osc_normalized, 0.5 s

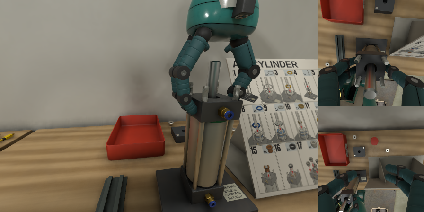R 565 -247 298, 1 1 -100, 2 -100 -1, 60, tips 0 -39 137, 12 38 139, -12 38 139. L 369 -121 192, 0 0 -100, 2 -100 0, 54, tips 0 35 145, 12 -36 146, -12 -36 146. Base. Head -9 17. Camera 200 -14 242, 94 -14 -30, -15 -99 0

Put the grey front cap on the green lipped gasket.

[0.000, 0.000, 0.000, 0.000, 0.000, 0.000, -0.54, 0.000, -0.143, 0.061, 0.000, 0.136, 0.048, 0.000, 0.144, 0.056, 0.003, 0.000, -0.004, 0.000, 0.006, 0.001, 0.38, 0.000, 0.000, 0.000, 0.000, 0.000, 0.000, 0.000, 0.006, -0.005, 0.000, 0.000, 0.000, 0.000, 0.000]
